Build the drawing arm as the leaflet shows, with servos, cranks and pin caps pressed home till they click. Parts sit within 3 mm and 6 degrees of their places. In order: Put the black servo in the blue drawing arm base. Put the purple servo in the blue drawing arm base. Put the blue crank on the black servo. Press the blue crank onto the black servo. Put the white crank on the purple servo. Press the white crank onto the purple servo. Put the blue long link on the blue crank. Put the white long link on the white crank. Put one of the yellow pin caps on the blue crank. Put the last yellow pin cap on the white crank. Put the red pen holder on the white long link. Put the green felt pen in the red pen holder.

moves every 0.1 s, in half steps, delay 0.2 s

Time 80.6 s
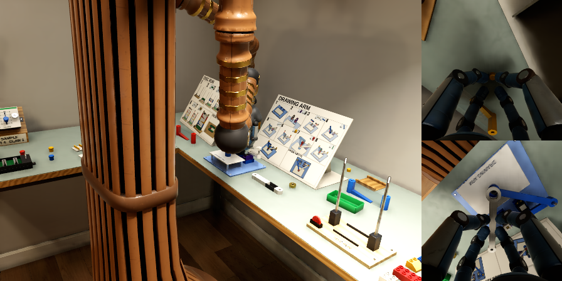C521 R538637603499600499578502563019t500483678i521502679m501521678r482500678e518592504 L548651725500600500423500436024t500522679i522500679m500478679r478500679e529523639

R500500497
hold
Rr505504497
R498500496504502498500
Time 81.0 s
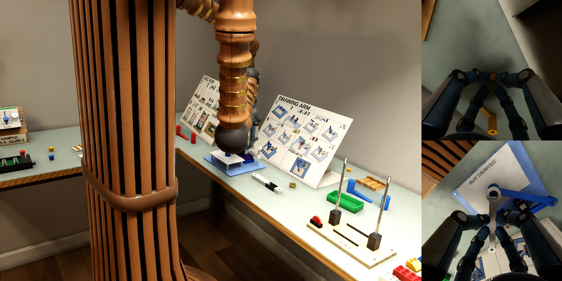C521 R538637602499600499578502563019t500483678i521502679m501521678r482500678e518592504 L548651725500600500423500436024t500522679i522500679m500478679r478500679e529523639

R498504496508504496500
R498508496r507504497
R498508496502502497500
R500508497
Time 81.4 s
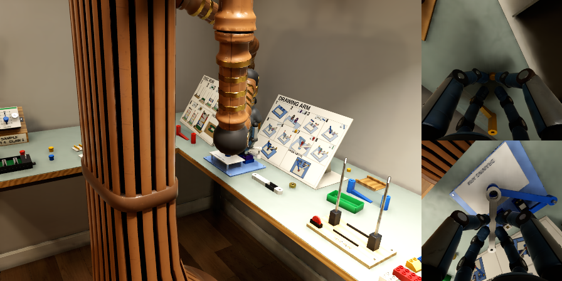C521 R538639602500600502579498562019t500483678i521502679m501521678r482499678e517592501 L548651724500600500423500436024t500522679i522500679m500478679r478500679e529523639

R500510497
hold
R500502497m495493497r505504498
hold
